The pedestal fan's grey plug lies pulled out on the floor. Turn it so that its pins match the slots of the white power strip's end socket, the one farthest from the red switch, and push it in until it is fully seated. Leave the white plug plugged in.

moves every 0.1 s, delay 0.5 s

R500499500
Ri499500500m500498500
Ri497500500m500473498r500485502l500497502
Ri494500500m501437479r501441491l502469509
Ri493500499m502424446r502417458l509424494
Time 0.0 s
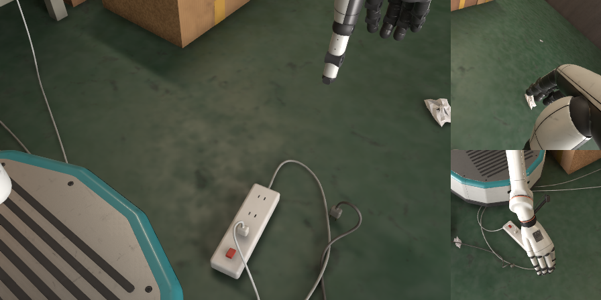C550 R553612401500600501564500577136t521485675i530648677m506649678r482650673l460647646e484466337

Rm503448440r503433425l510416454
Rm502480459r502471437l506449436
Rm501496485l501488453
Rm500499491r501500493l500501482
Ri500501500r500501497l501501493
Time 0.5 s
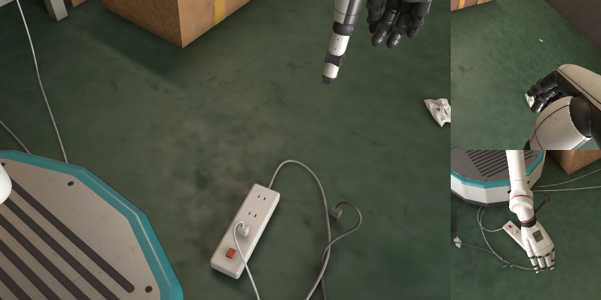C550 R553612401500600500564500577117t521484675i525648677m506597664r483604669l462624654e484467337

R499505497498500500500t500506501i500496500l501501495
R498514494493500500500t500511501i500490500
R496524490490501500500t500514501i500488500
R495531487488501498500t500513500i500489500
R494534485486501496500t500512500i500488500
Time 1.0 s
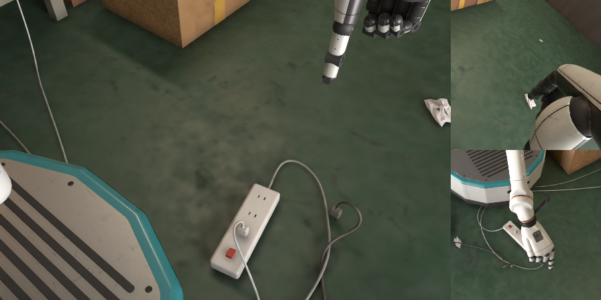C550 R553612401500600500564500577097t521484675i522643678m509562608r486557596l469554589e484466337

R493535486485501494500t500512500i500488500
R493533487486500492500t500512500i500489500
R493533487488499490500t500511500i500488500
R493532487490498489500t500510500i500488500
R492534485492498488500t500510500i500488500
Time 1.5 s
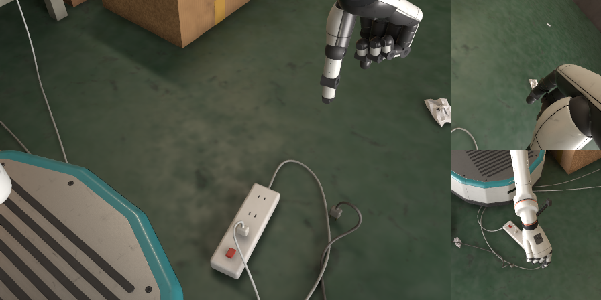C550 R551624395500599484564512576071t522502677i522628678m509562606r486557594l470556584e485472341

R491536483494497487500t500510500i500488500
R491537483497496487500t500510500i500495500
R493537483500495489500t500510500i500495500
R496537482503496491500t500501500i500495499
R499535483505497492500t501511498i501483497m500500497r500500497l501500498
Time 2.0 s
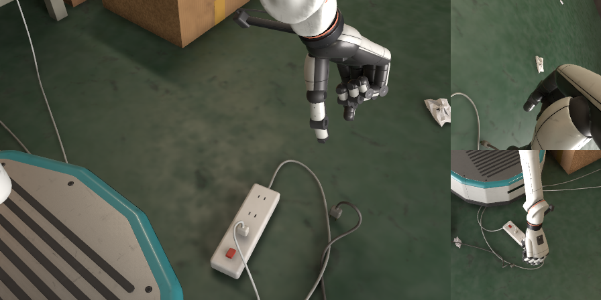C550 R548643386514592462567519572044t522520677i522608678m509562606r486557594l470556584e484484350

R501531485507498493500t500503500i499499500m500501500r500499500l501500500
R503524488507498495500t500509499i500495499m500500499r500500499l500500499
R504515492506498496500t499498501i499507501m500500502r500500501l500500501
R503508496504499498500r500500501
R501503498502500499500
